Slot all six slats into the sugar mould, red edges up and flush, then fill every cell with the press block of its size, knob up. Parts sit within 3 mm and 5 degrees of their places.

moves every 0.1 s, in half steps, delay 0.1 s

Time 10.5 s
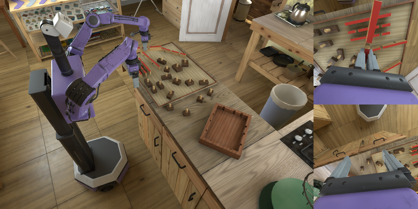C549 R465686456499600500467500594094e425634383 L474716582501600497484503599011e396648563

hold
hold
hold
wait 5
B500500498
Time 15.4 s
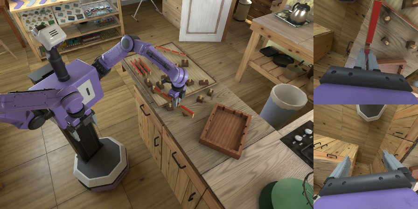C549 R418686373499600500557500582094e336634363 L526716439499600497569503572011e464647492

B537500500
B547500500
B555500499
B561500499
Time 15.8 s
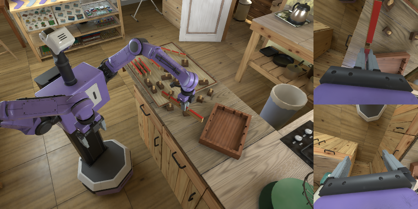C549 R432686363499600500557500582094e348634355 L540716430499600497569503572011e476647484

B565500500
B569500500
B571500500
B571500500
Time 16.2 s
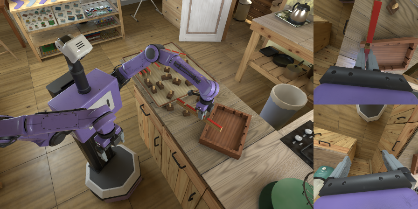C549 R455686348499600501557500582094e370634340 L562716414499600498569503572011e498647468

B568500500
B565500499
B559500499
B553500500
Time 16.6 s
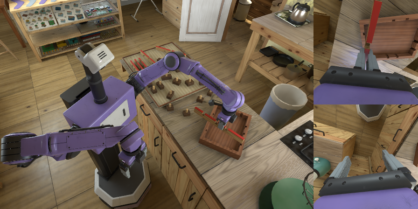C549 R478686331499600501557500582094e393634323 L586716398498600498569503572011e521647452

B544500500
B535500500
B525500500
B515500500
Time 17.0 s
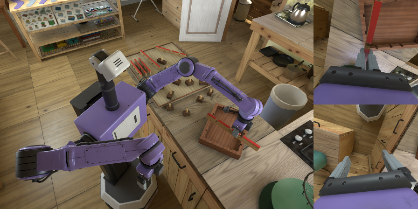C549 R493687321499600501557500582094e409634313 L601717388498600498569503572011e537647441

hold
hold
hold
hold
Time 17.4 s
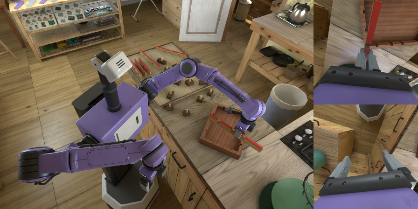C549 R494686320499600501557500582094e412634310 L602716386499600498569503572011e540647439

hold
hold
hold
hold
